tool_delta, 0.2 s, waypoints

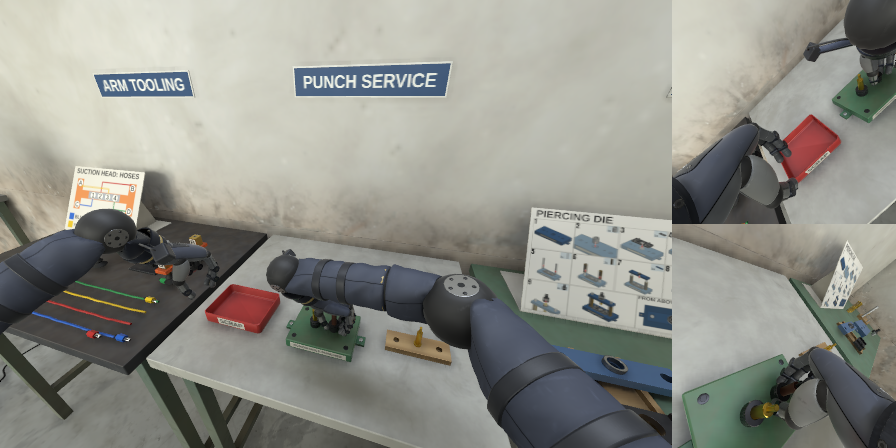R -5 503 433, 0 100 0, 95 0 31, 20, tips 16 29 124, 21 64 126, 4 63 126, -12 57 122, -28 58 109. L -310 386 433, 0 100 0, -43 0 -90, 30, tips 15 -24 124, 24 -70 126, 6 -69 125, -10 -40 66, -21 -39 60. Base. Camera 549, 0 46 89, 100 0 0

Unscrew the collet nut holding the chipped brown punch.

R500499501500500475485t500514496i499490497m500493498r500501500l500501500 L500500500500500500501t500500500i500500500m500500500r500500500l501500500 B500500500
